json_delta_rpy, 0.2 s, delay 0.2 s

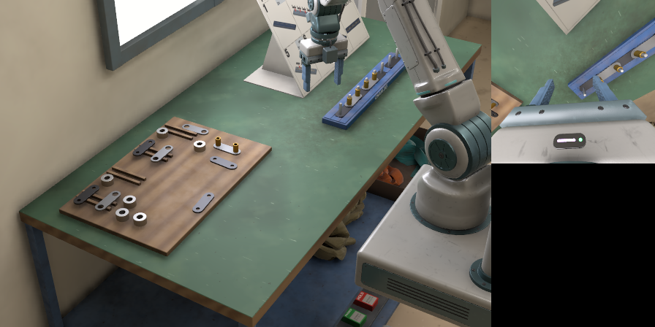R 507 -289 92, 0 0 -100, -58 -81 0, 76. Base. Camera -254 1257 1058, 44 -69 -58, -85 -53 -2

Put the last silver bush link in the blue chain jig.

{"arm": {"position": {"x": 15.4, "y": 41.7, "z": -0.1}, "rotation": {"roll": 0.1, "pitch": 0.0, "yaw": -7.8}}}
